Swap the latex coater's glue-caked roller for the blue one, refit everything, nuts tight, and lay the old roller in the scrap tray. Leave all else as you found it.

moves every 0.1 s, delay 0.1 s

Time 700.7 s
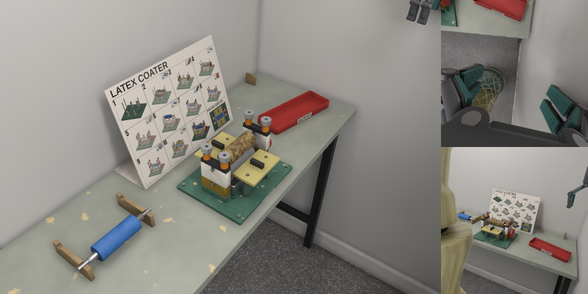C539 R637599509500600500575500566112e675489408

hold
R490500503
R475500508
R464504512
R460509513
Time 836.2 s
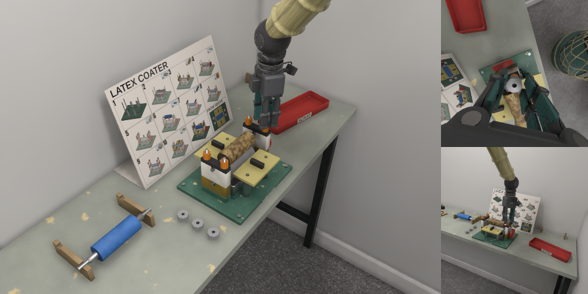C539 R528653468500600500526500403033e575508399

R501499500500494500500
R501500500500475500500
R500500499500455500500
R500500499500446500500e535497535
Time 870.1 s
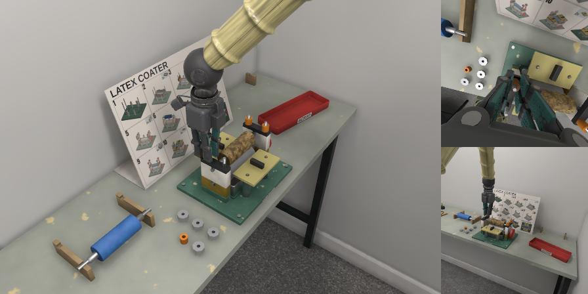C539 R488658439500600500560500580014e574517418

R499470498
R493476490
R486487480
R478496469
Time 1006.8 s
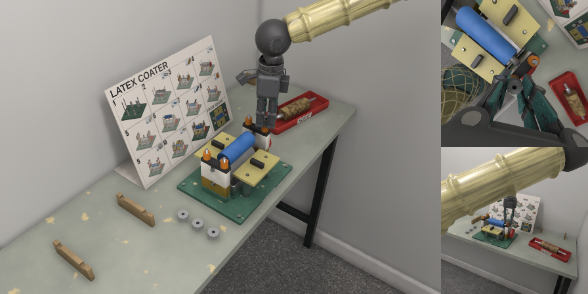C539 R528653468500600500532500595024e641554474

R498499498500555500500e489477487
R499499499500556500500e489476485
R499499499500556500500e487474483
R499499499501555500500e486473481
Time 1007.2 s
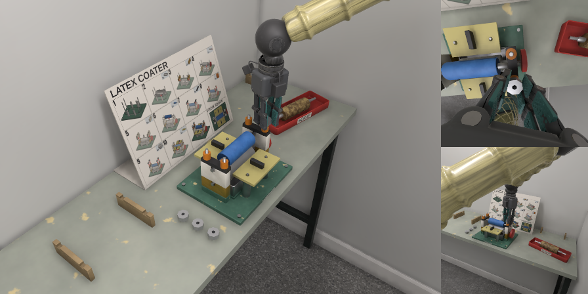C539 R528653468500600499586501550024e637544469

R499499499501555500500
R499498499500557500500e481470476
R499498499500558500500e479471474
R499498499500558500500e476470471
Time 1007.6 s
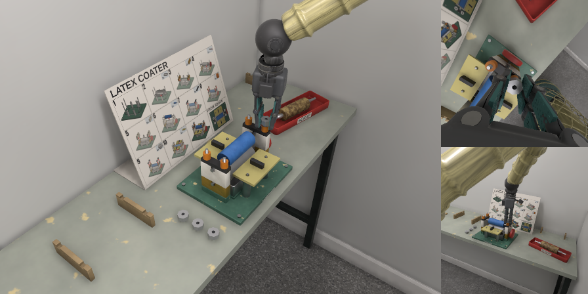C539 R528653468500600500591500459024e631532460

R499498499500549499500e478475474
R499498499501526499500
hold
R499498499
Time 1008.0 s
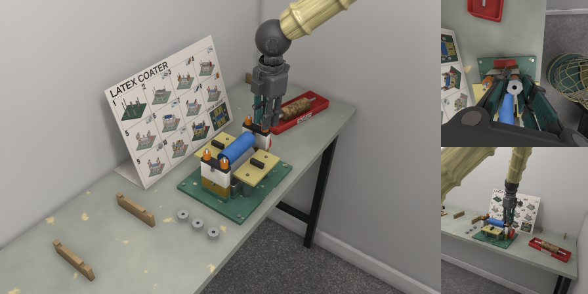C539 R528653468500600500556500417024e623523450

hold
R499498499500499500514
R499498499500498500510
R499498499500488500500
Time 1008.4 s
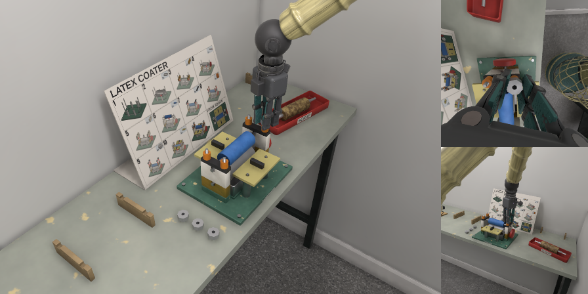C539 R528653468500600500556500417025e622523450

R501499499500467500500e516517519
R501500500500450500500e523527528
R501501501500444500500e522530528
R500501500500444499500e519530525
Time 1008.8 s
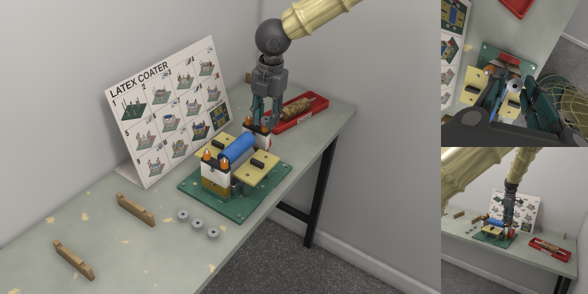C539 R528653468500600500591500458034e628529457

R500500498500444499500
R500499499500444500500e516528521
R500500499500445500500e515528520
R500501500500446500500
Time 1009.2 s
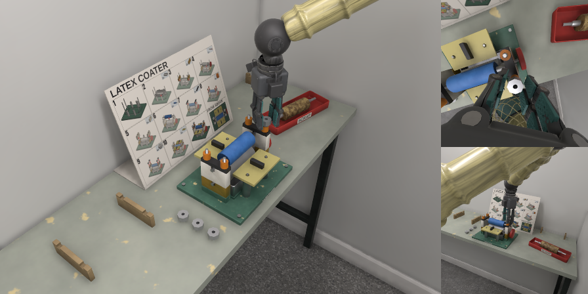C539 R528653468500600500595500530034e636541467

R500500500500446500500e510524514
R499499499500446500500
R500500499500446500500e507522512
R500500499500446500500
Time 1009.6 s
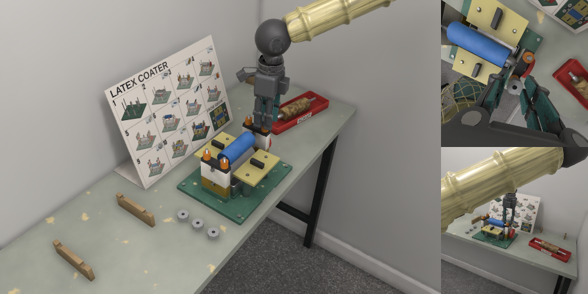C539 R528653468500600500534500594034e640551473

R500500499500447499500e505519509
R499499499500448500500
R500500499500449500500e504516507
R500500499500449500500
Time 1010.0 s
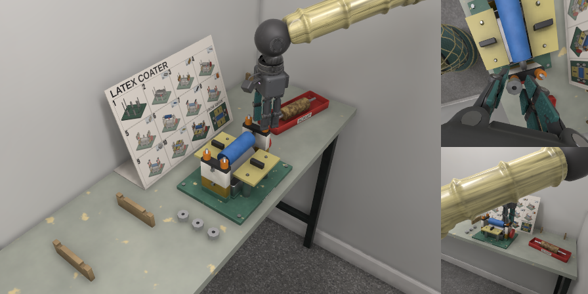C539 R528653468500600500457500590034e643560477

R500500499500449500500e503514506
R500500499500448500500
R500500499500448500500e503513505
R500499499500449500500
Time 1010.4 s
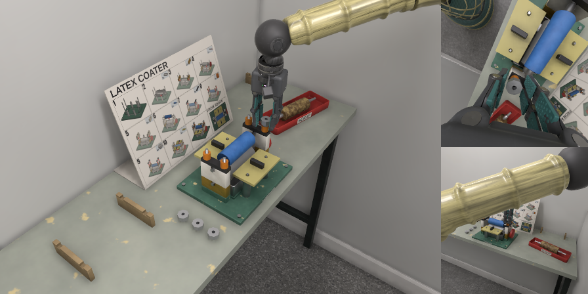C539 R528653468500600500406500534034e644565480

R500499499500449500500e502512504
R500499500500448500500
R500500500500452500500
R500500499500470500500
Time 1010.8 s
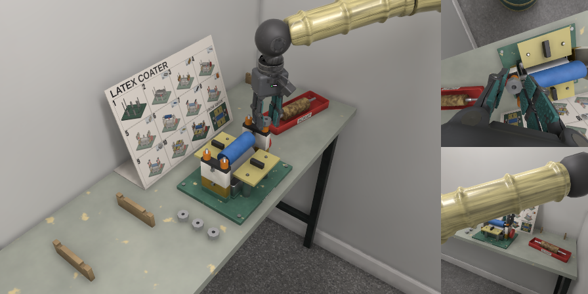C539 R528653468500600500409500460034e645570481

hold
hold
hold
R500499500500501500466
R500499499500506500500e501503501
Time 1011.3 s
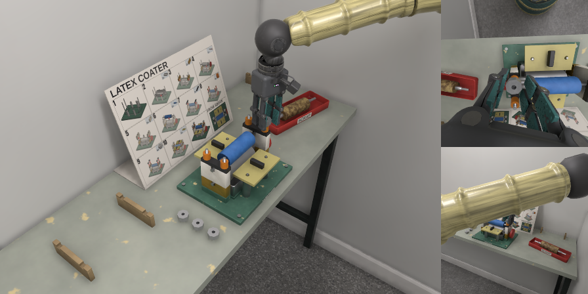C539 R528653468500600500417500444034e646571481

R500500499500524500500
R499500498500542500500
R499500498500550500500e496490496
R499500498500551500500
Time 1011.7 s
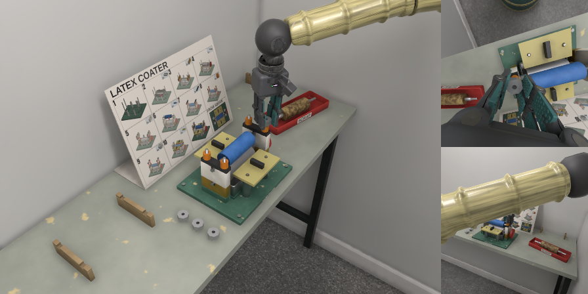C539 R529653468500600500403500475024e645569481

R499500498500552500500e496490496
R499500498500552500500
R499500498500552500500e497489496
R499500498500552500500
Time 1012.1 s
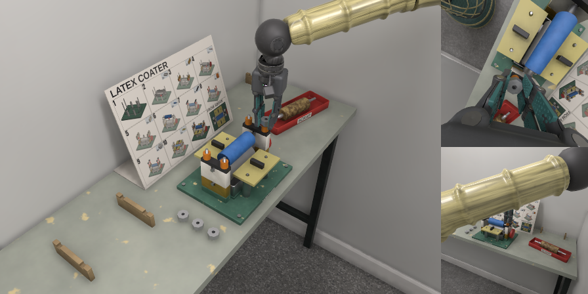C539 R529653468500600500413500550024e644565479

R499500498500552500500e495486494
R499500498500552500500
R498500498500552500500e494485493
R498500498500553500500
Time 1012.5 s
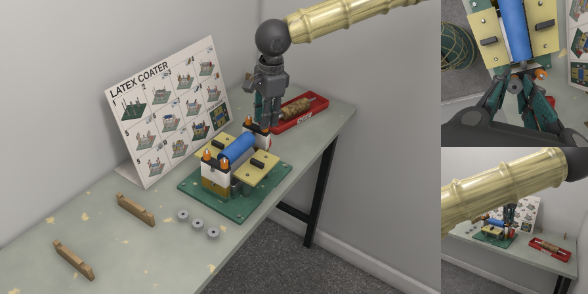C539 R529653468500600500473500596024e643559477

R498500498500554500500e493482491
R498500498501554500500
R499500498501554500500e491479489
R498500498500554500500
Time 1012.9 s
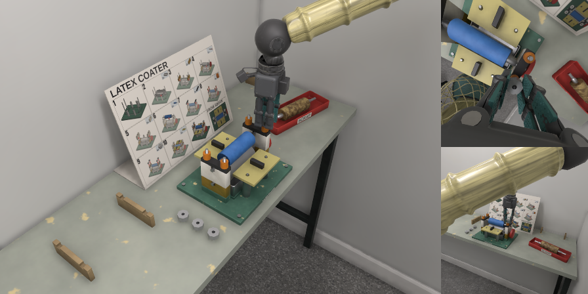C539 R528653468500600500550500587024e640551473

R499500498500554500500e488476485
R498500498501555500500e487475483
R498500498501557500500
R499499499500558500500e483471478
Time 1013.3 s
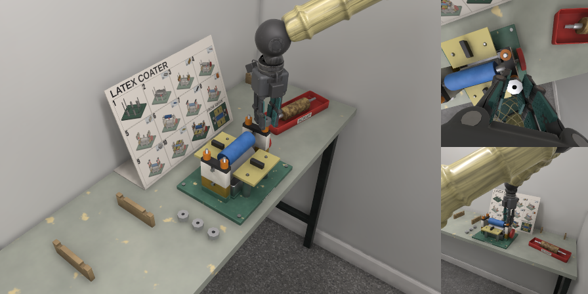C539 R528653468500600500597500524024e636542467

R499499499500558500500e482471477
R499499499500557500500e479470474
R499499499501557500500e476470471
R499499499501542500500
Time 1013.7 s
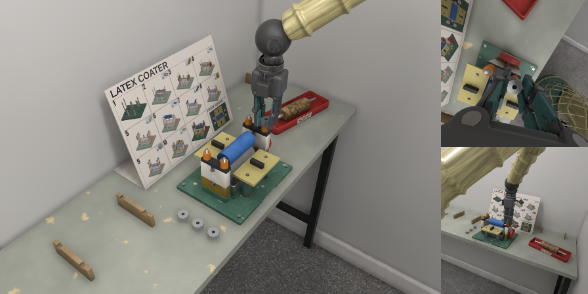C539 R528653468500600499583500444025e628530457

R499499499500520500500
R499499499500507500500
hold
R499499499500503500515
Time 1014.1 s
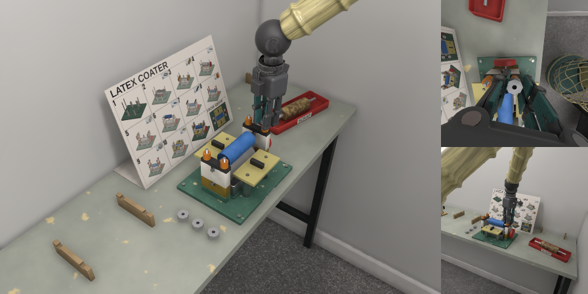C539 R528653468500600500558500418025e624524452

R499499499500503500509
hold
hold
R500499499500500500500
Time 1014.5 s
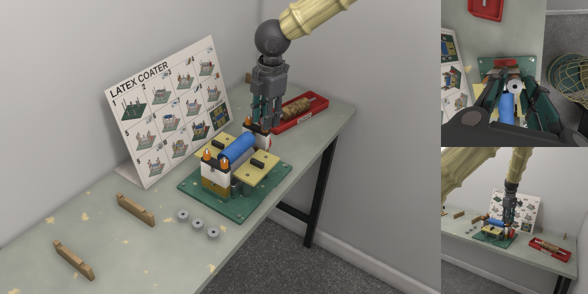C539 R528653468500600500556500417035e623524451

R500489499500498500500
R500475499500496500500e513495498
R492473491500488500500e509499500
R480483481500476500500e496505504
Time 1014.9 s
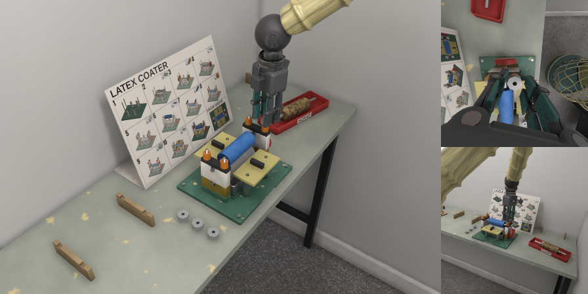C539 R528648468500600500558500419034e626523451

R469495471500470499500e482509505
R462499465500468499500e472509504
R460501461500468500500e467509502
R459502460500468501500e464510501
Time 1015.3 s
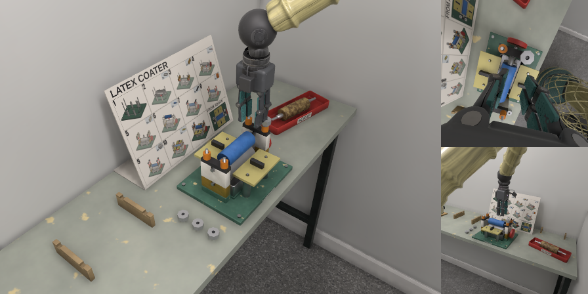C539 R516644457501600500586500448034e620525452

R459504461499468501500e462512500
R459507461499468500500e461513499
R459510461500468500500e459515497
R459513461500468501500e458517496
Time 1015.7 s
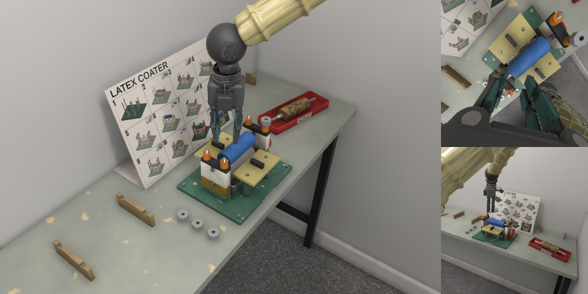C539 R501645442501600500599499488034e603530451

R461519463499468501500e458519496
R463524465499468501500e457522495
R468533469499468501500e459526497
R473541474500468501500e462530499
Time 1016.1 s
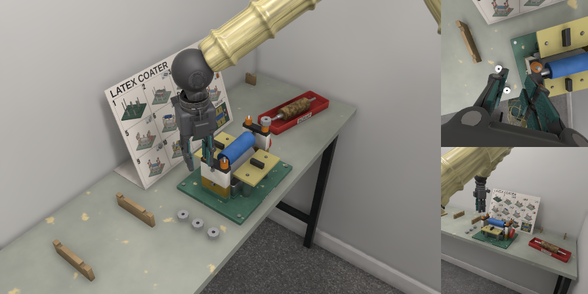C539 R482653424501600500591499541034e584538449

R481547482500471501500e468533502
R490552490500474501500e474533505
R496546496499483501500e482527505
R499535499499493501500e488519503
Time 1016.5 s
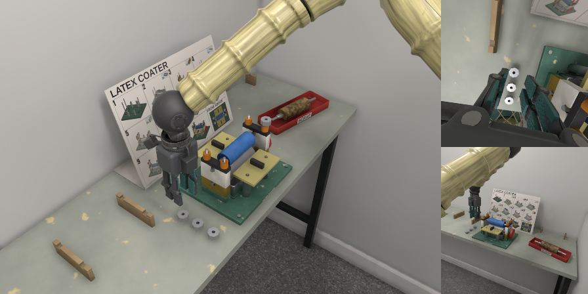C539 R473673416501600500565499576034e569551449

R501520500e493510501
Re497503500
hold
R501500500
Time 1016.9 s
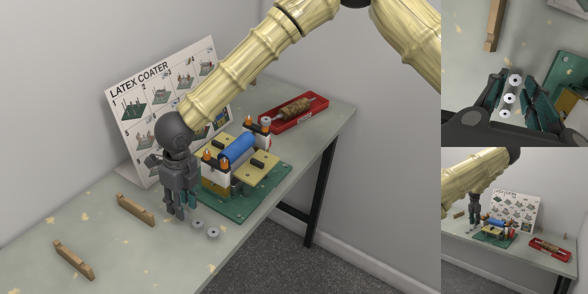C539 R473683416500600500561500580034e566556450

R500501500500500500503
R500507500
R500515500
R500519500e493510500
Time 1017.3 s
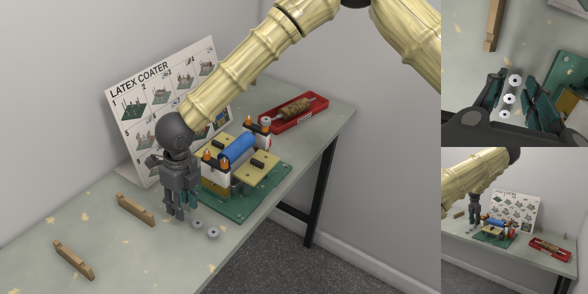C539 R473684416500600500561500580037e565557450

R500517500e494510501
R501510500e496506500
Re499501500
R500500499
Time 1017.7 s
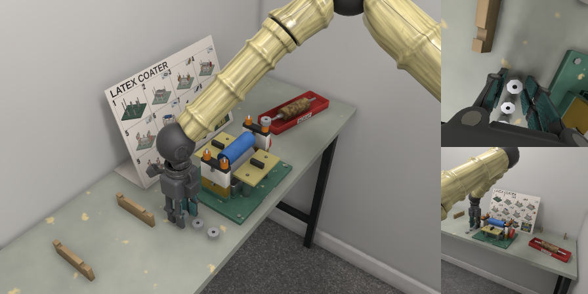C539 R473690416500600499561500579037e563560450

hold
R500500500500500500462
hold
hold
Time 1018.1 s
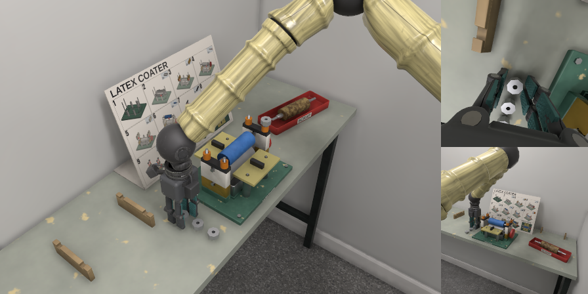C539 R473691416500600499561500580033e563560450

hold
hold
R500488499501498500500
R500471499501495500500e511488502
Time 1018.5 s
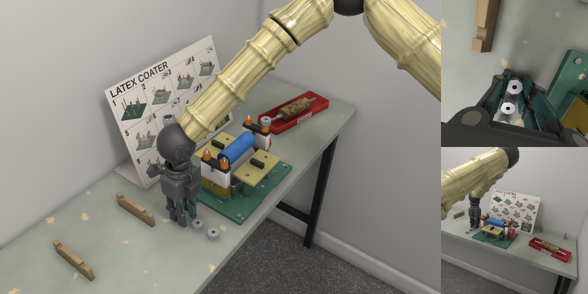C539 R473691416500600499561500579024e563560450

R501457500500482500500e520488508
R502450502500466499500e524491513
R503448505500457499500e526494515
R504448508500455499500e528495516
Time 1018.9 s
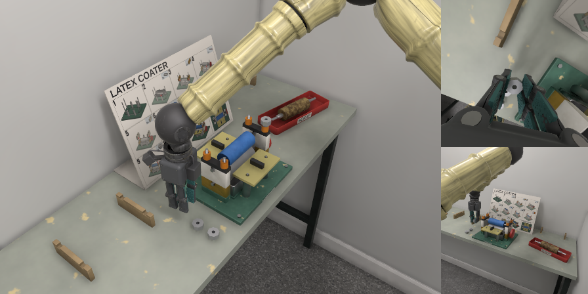C539 R474674416500600500537500593024e570555453

R509450512500454499500e530498517
R513452518500454499500e532499518
R517458524500455499500e535502520
R521462529500455499500e537506522
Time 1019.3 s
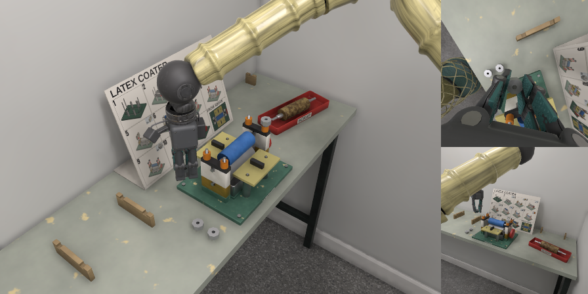C539 R477653421500600500469500595024e584554460

R525470534500455499500e539510523
R528477538500454499500e541514523
R530487540500454499500e541517522
R530493542500454499500e540521521
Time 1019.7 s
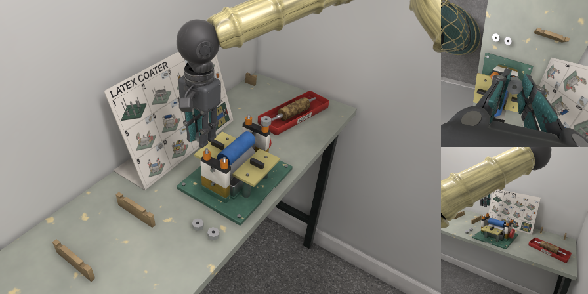C539 R488639436500600500416500555024e601558470

R530497542500455499500e539523520
R530500542500456499500e538523518
R530501541500457500500e537522515
R530502540501457500500e536523513
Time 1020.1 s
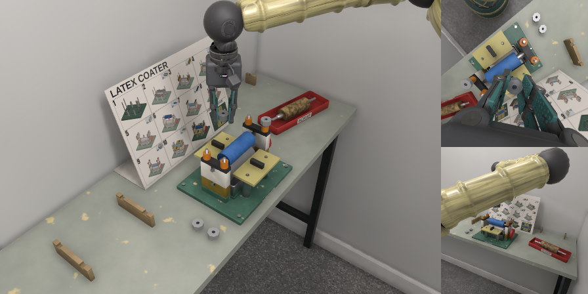C539 R501637454500600499400500490024e618567479

R529504539501457499500e533523511
R528508538501456499500
R523514531500460499500
R514522518500468500500
